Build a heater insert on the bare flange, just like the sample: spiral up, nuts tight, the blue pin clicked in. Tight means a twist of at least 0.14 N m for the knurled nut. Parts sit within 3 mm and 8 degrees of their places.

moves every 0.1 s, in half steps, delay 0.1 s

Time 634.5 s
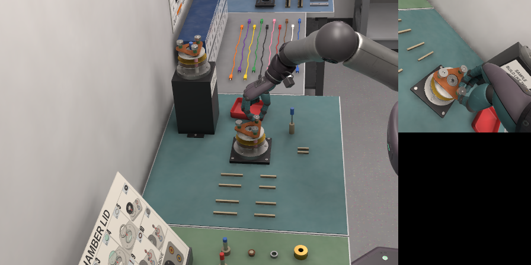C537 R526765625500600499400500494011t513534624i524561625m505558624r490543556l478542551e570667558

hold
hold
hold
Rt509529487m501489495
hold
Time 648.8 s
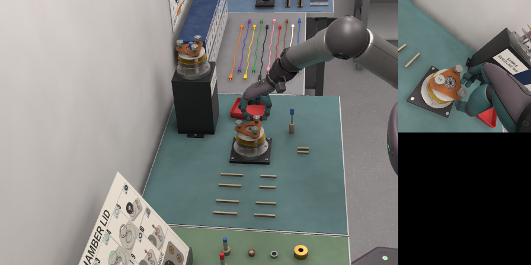C537 R526765624500600500401500515036t515521624i523573625m506573625r490541566l479539560e575662555

R502500501497456501500e483510536
R502498501497456501500
R501498503498456499500
R503498503500456500500
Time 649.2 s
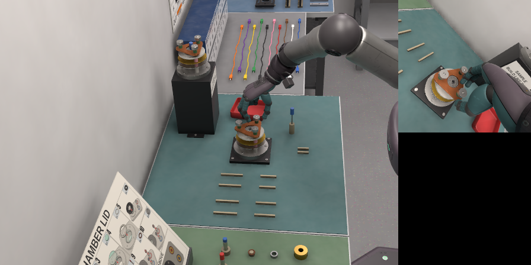C537 R525765624500600500401500488036t515521624i523573625m506573625r490541566l479539560e572663562

R504500501500456500500
R502498501499456502500
R502498501500456500500e484518532
R502498501500456500500e485520531
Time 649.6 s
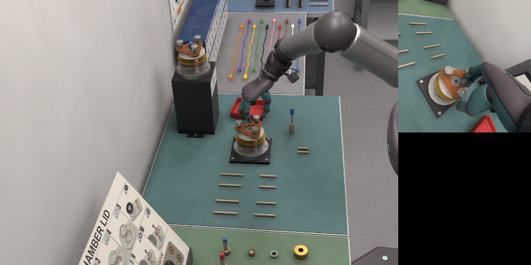C537 R525765624500600500408500461036t515521624i523573625m506573625r490541566l479539560e570665568

R502500501500456500500e485520531
R502500501498456499500e486518533
R501498503498458499500e486518531
R501498503500462500500e489518526
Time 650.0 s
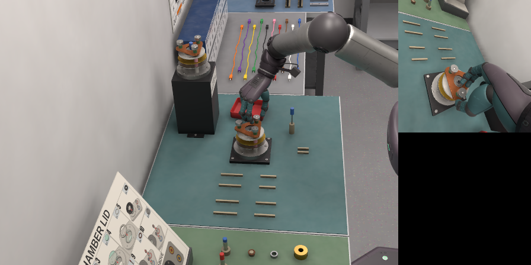C537 R525765624500600500422500438036t515521624i523573625m506573625r490541566l479539560e568668573

R502500501500468500500
R503500499500476500500
R502498501500484500500
R502498501
